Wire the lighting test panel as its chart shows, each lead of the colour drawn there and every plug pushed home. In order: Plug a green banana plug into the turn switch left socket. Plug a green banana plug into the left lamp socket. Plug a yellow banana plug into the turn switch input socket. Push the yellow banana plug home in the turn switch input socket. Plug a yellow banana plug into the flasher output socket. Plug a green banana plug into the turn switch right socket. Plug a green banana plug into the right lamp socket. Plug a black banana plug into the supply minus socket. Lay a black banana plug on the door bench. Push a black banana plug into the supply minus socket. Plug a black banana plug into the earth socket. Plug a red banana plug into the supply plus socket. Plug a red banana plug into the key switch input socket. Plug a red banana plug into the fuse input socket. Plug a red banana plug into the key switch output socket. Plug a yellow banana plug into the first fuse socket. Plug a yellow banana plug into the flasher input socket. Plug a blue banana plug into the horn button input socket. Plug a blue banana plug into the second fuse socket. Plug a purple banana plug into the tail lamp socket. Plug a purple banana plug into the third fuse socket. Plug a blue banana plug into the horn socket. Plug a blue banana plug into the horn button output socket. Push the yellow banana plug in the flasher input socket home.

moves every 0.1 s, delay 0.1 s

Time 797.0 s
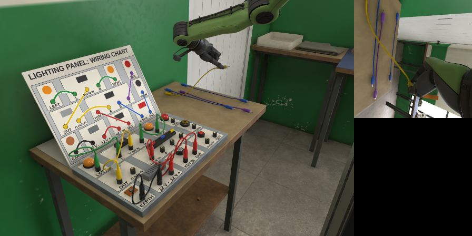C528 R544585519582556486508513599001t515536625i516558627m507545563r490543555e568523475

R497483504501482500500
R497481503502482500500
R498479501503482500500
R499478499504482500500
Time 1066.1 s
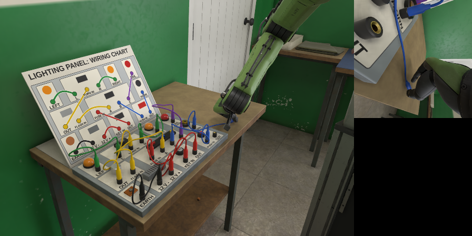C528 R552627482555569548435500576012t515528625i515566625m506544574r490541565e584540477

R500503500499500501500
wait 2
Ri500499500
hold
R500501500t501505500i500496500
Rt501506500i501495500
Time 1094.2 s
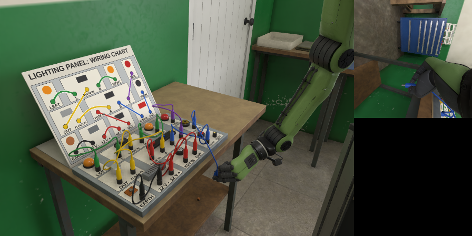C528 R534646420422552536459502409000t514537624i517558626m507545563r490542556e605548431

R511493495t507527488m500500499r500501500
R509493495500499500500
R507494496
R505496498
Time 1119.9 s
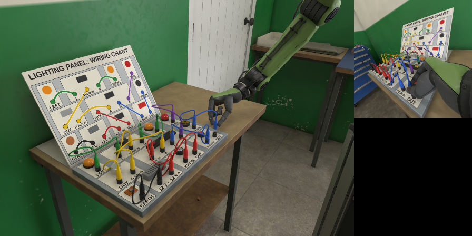C528 R532610449475569432404492527001t518535624i517556625m507545563r490543555e610524474

hold
hold
R500500500499501500500
R500501500
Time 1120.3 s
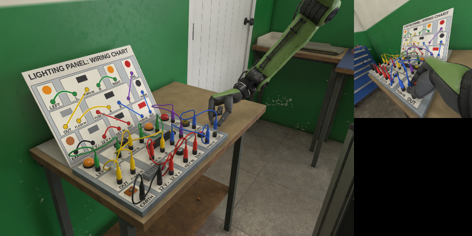C528 R532610449475569432404492527001t518535624i517556625m507545563r490543555e610524474

R500502500499501500500
R500503500
R500503500500501500500
R500503500500501500500
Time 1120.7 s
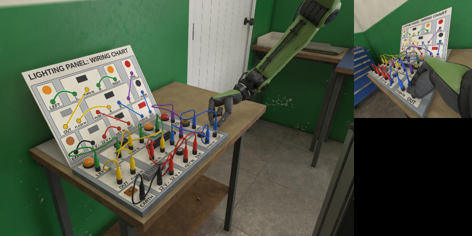C528 R531611449474568432404492529001t518535624i517556625m507545563r490543555e610525473

R500503499
R500502499
hold
R500501500500500500500
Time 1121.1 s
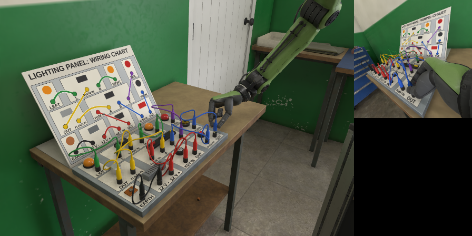C528 R532612449473568432405492529001t518535624i517556625m507545563r490543555e610526472

hold
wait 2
R500502500
R501503500500501500500
R501505500t500526488
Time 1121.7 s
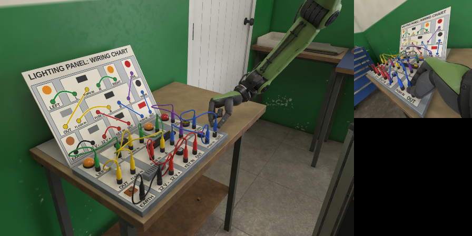C528 R532612449473568432405492530001t518535624i517556625m507545563r490543555e610526472

R501505499500501500500
R501506500500502500500
R501507500
R501507500
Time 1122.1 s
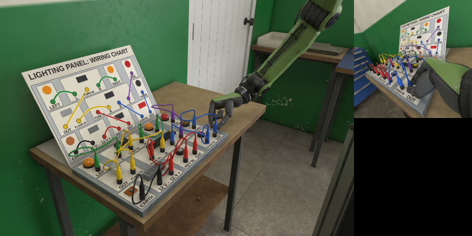C528 R532614449471567432405491531000t518535623i517556625m507545563r490543555e609528470

R501506500501501499500
R501506500501502499500t499525489i505474487
R501507500
hold
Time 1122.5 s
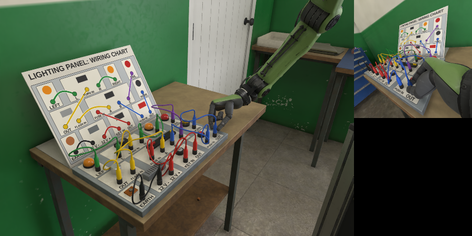C528 R532615449470567432406491533000t519535623i517556625m507545563r490543555e609529469

hold
R501506501
hold
hold
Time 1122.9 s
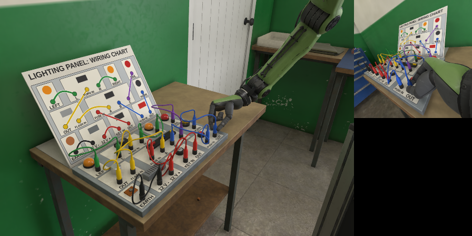C528 R532615449470567432406491533000t520536623i516556625m507545563r490543555e609529469

R501505500
R501504500
R501502500501500499500
R501500500501499499500
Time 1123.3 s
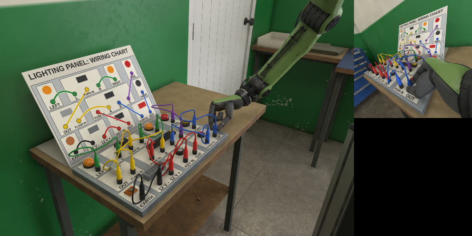C528 R532615449470567432406491533000t520536623i516556625m507545563r490543555e609529469

R501499500
R501499500t499524490
R501499500
hold
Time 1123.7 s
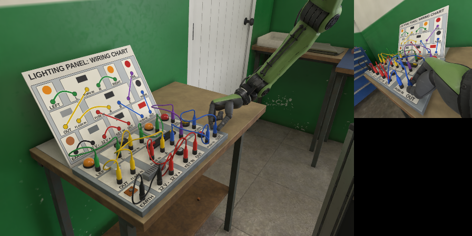C528 R532615449471568432406491532000t519535623i516556625m507545563r490543555e609528470

hold
R501499500500500500500
R501498500
hold
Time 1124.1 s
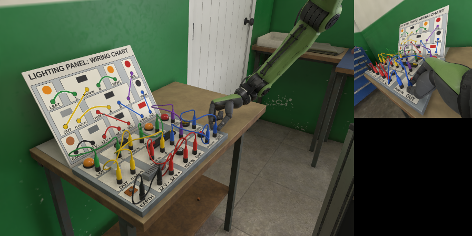C528 R532615449471568432405492532000t518535623i516556625m507545563r490543555e609528470

Rt501525489i505474487
hold
hold
Rt500513496i502486495
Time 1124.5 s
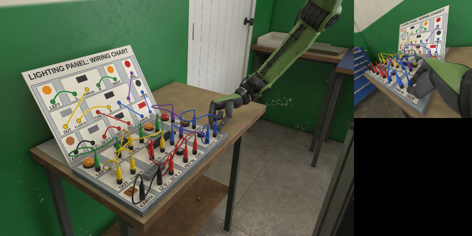C528 R532615449472568432405492531000t518535623i516556625m507545563r490543555e610528470

Rt499500500i499500500
Rt500498500i500501500
Rt500497500i500502500
Rt501497499i500503499
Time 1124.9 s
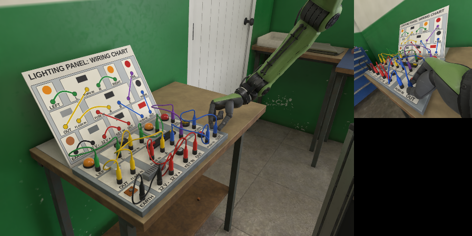C528 R532614449472568432405492531004t518533624i516559626m507545563r490543555e610528470

Rt499496500i499506499m500500502r500499503
Rm500499505r500499505
Rt497498501i499504500m500499504r500499505
Rm499499506r500499506
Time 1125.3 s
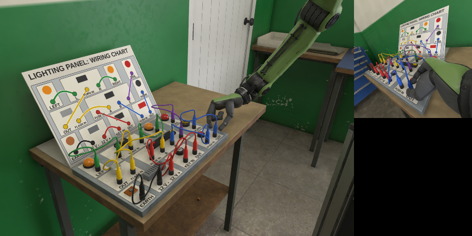C528 R532614449472568432405492531010t517529624i515564625m507544566r490542559e610528470

Rm499501504r500499505
Rm500501504r500499504
Rm500500502
Rm500500502r500500501
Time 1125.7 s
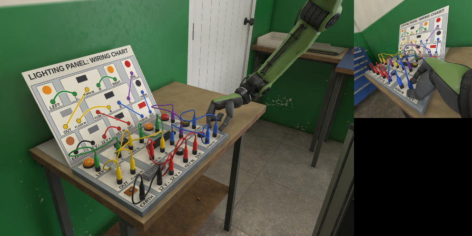C528 R532614449472568432405492531011t515529624i515566625m507544572r490540565e610528470

R500499500m500500502r500500501
R501498502501499500500m500500502
R502495505501497501500
R502491508501496501500
R503487510501494501500
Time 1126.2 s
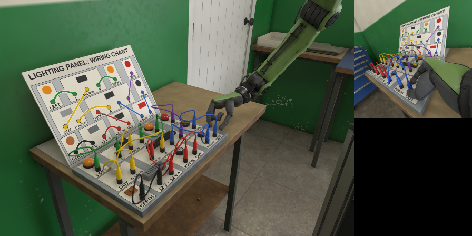C528 R532613450472568432405491530011t515529624i515566625m507544574r490540566e609527472

R504483511501492502500
R505480512500491502500
R504477512498491501500
R503475511496491500500
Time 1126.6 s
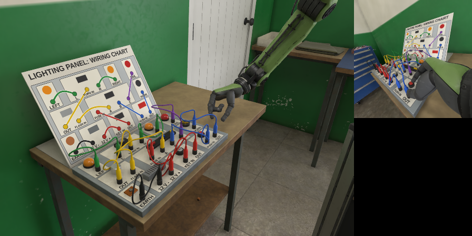C528 R534607454478569431403488519011t515529624i515566625m507544574r490540566e608520478

R502472510495490499500
R496471511495491498500
R488473513495492497500
R480478515
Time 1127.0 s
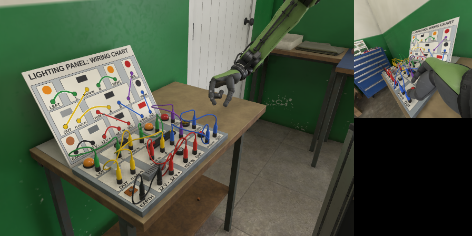C528 R535595459489564424401491506011t515529624i515566625m507544574r490540566e603510487

R472484516500499498500
R467488517502502499500
R464491518503504500500
R464493518504506501500
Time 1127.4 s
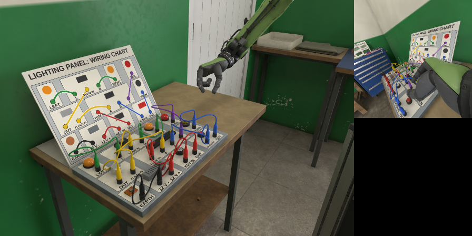C528 R524587466493564423400494503011t515529624i515566625m507544574r490540566e594505491

R465495518504507502500
R469495516504507502500
R474495514504506501500
R481496511503505501500
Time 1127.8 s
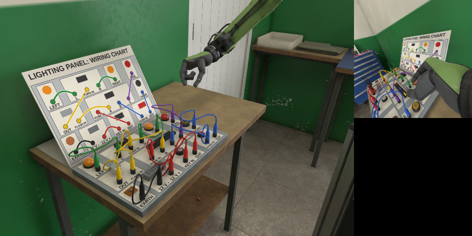C528 R509585474485568428401491512011t515529624i515566625m507544574r490540566e587505491

R487498507
R493499503501502501500
hold
hold
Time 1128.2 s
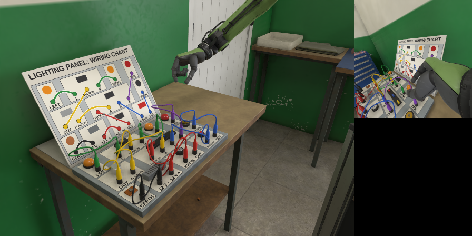C528 R503584477481569431402490516011t515529624i515566625m507544574r490540566e585505491

hold
hold
R500500500 B500500503
B500500513
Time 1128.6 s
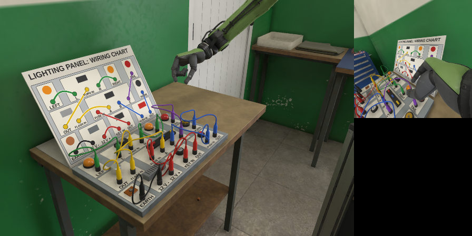C528 R503584477481570431402490517011t515529624i515566625m507544574r490540566e585505491

B500500528
R499500498 B500500542
B500500554
R499499498 B500500564
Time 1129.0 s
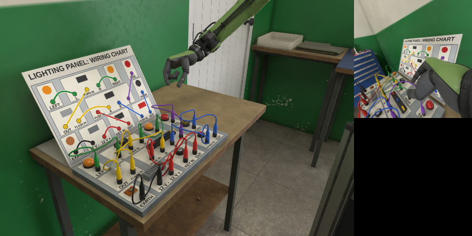C528 R495584466487569429401490508011t515529624i515566625m507544574r490540566e577506488

B500500571
B500500574
R500500499 B500500574
B500500572
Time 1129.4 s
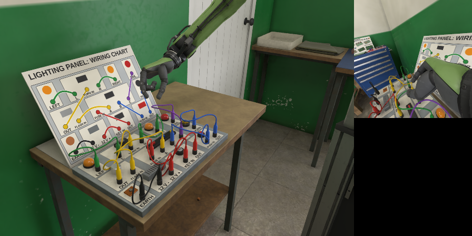C528 R479583438503569428401490486011t515529624i515566625m507544574r490540566e556505478

B500500567
B500500558
B500500547
R501500501 B500500534
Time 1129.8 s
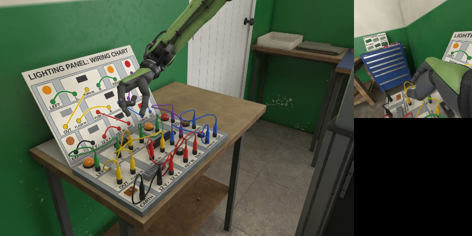C528 R471583410516570430406490468011t515529624i515566625m507544574r490540566e538505463

R501500502 B500500520
hold
R500500502
hold
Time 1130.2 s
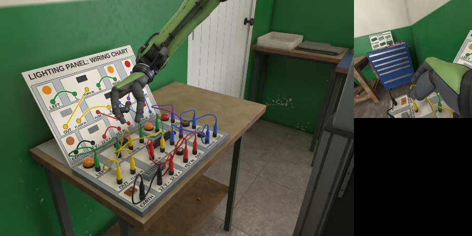C528 R470584403520570431408490463011t515529624i515566625m507544574r490540566e532505458

hold
hold
R500503500500502499500
R501506500501504499500
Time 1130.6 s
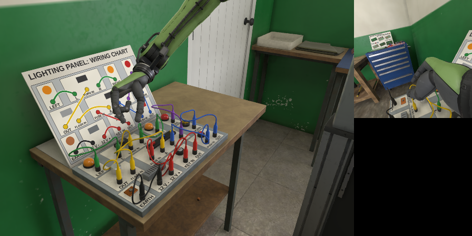C528 R470584404519570431407490464011t515529624i515566625m507544574r490540566e533506458

R501512500502507498500
R501517500503509497500
R502520500503511496500
R501520500503511496500
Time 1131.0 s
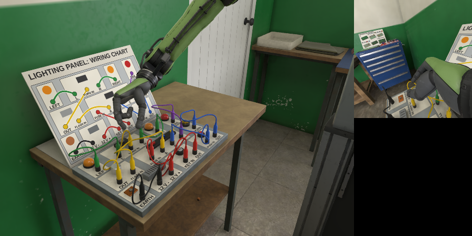C528 R470590404514571431404494474011t515529624i515566625m507544574r490540566e535508458

R501520500503512496500
R501519500503511496500
R501518500504511497500
R501518499504511497500
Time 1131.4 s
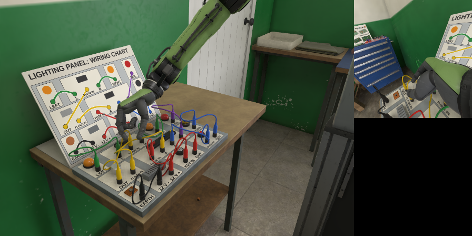C528 R470598404507573432400501491011t515529624i515566625m507544574r490540566e539513456

R500518499503511497500
R500517499502510498500
R500516497501507499500
R500514496501504501500
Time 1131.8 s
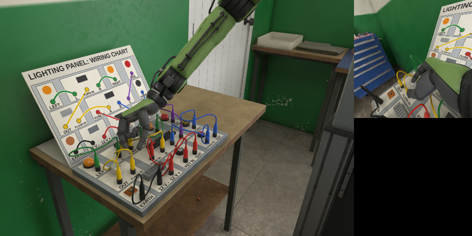C528 R469606404500575434400505506011t515529624i515566625m507544574r490540566e543519454

R500513495501502502500
R500511494500501502500
R500510494500501502500
R500509494
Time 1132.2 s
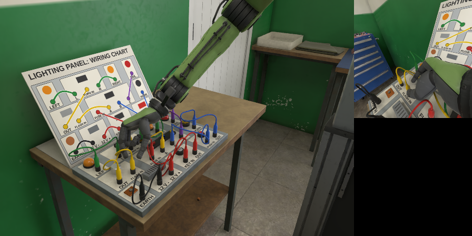C528 R469611402496576435400502509011t515529624i515566625m507544574r490540566e545524449

R500507494500501501500
R500505495
R500503497
R500502498
